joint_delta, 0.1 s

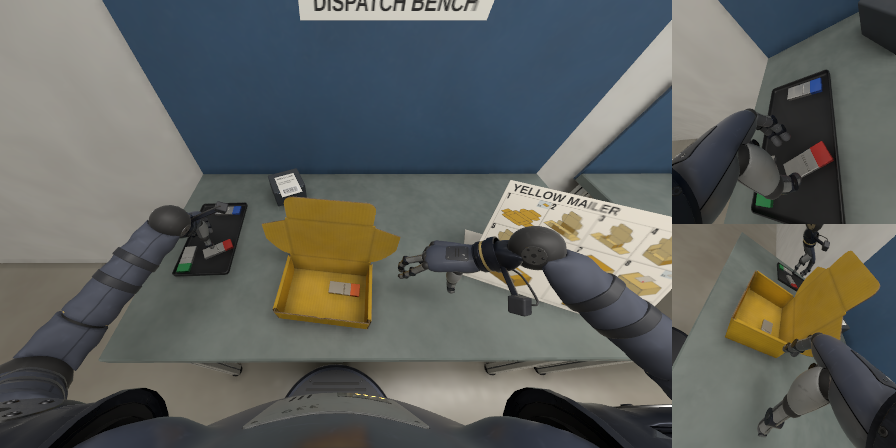R joints -4 62 -7 132 83 -65 -33, 353 -215 142, 3 7 -100, 35 94 7, 96, tips 16 -12 123, 24 104 125, 6 106 125, -10 40 66, -21 39 60. L joints 14 48 -18 106 21 -79 55, 525 394 76, -1 -1 -100, -86 -51 1, 48, tips 15 -16 124, 23 -78 126, 6 -79 125, -10 -41 66, -21 -39 59. Torso joints 790. Base. Head 0 52. Camera 126 1 645, 62 0 -78, 0 -100 0

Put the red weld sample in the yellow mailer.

R502499498500499499501500t500501500i500501500m501500500r500500500l501499501 L498499499501496501502500t500500500i500500500r500500500l500500499 B500500500
